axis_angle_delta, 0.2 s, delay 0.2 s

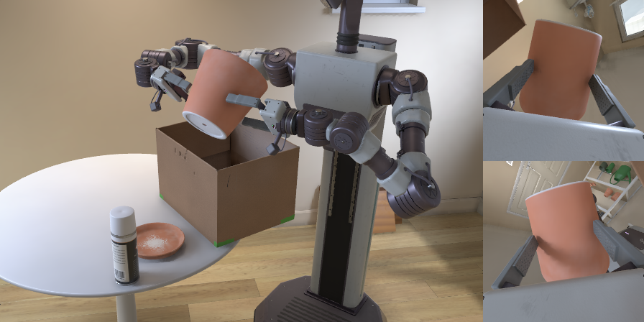R 443 -268 450, 17 98 -10, -68 5 -73, 104. L 453 -115 447, 3 -100 -3, 66 0 75, 104. Camera 1520 605 905, -75 -50 -42, -56 83 3

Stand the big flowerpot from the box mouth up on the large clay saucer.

right position: 0.6 1.3 0.4; rotation: -0.02 1.00 0.06 14.3
left position: -0.1 -1.3 0.3; rotation: 0.09 0.99 0.07 14.5; gripper: 10.4
